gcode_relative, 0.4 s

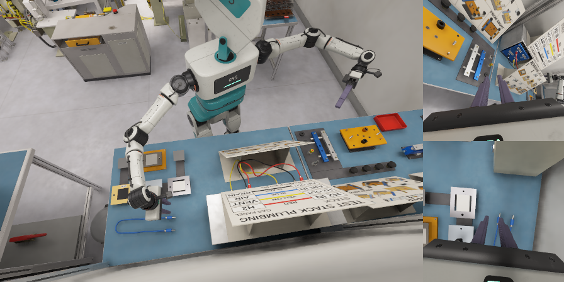R 475 -539 124, 8 15 -99, 91 -42 0, 28. L 463 492 224, 40 -69 -61, 7 -64 77, 24. Base. Camera 699 -418 1060, -41 22 -89, 49 87 -1

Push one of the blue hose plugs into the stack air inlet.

T1 G91 G1 X-23.3 Y-20.7 Z-0.4 A0.2 B-0.1 C-2.2 S28.4
T2 G91 G1 X7.1 Y-7.6 Z-0.1 A-0.1 B0.0 C-0.8 S24.0
M100 (base) 0.0 0.0 1.8
